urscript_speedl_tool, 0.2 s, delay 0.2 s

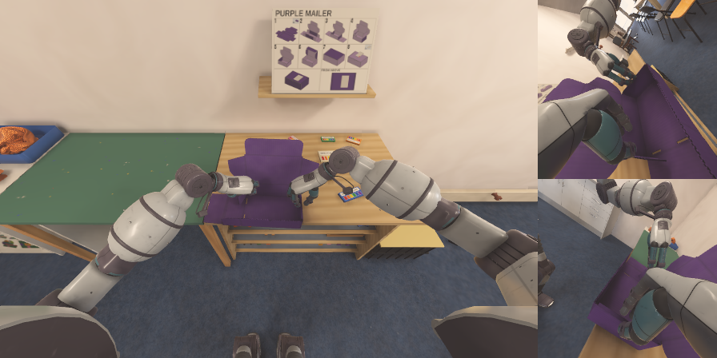R 128 641 414, 0 100 0, -100 0 2, 14, tips 21 34 153, 30 66 155, 6 69 155. L -99 620 450, 3 89 45, -98 11 -15, 23, tips 21 -36 153, 29 -80 155, 6 -80 155. Base. Head 0 50. Camera 1543, 0 77 64, 100 0 0

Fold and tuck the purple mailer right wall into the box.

speedl(in_tool([0.000, 0.001, 0.003, 0.00, 0.00, 0.00]), a=5) # right
rq_move(255) # right
set_thumb([0.004, 0.049, -0.011]) # right
set_index([-0.004, -0.034, -0.011]) # right
set_middle([0.000, -0.015, -0.007]) # right
speedl(in_tool([0.000, 0.000, 0.000, 0.00, 0.00, 0.00]), a=5) # left
rq_move(206) # left
set_thumb([0.000, 0.000, 0.000]) # left
set_index([0.000, 0.000, 0.000]) # left
set_middle([0.000, 0.000, 0.000]) # left
set_base([0.000, 0.000, 0.00])
set_head([0.00, 0.00])
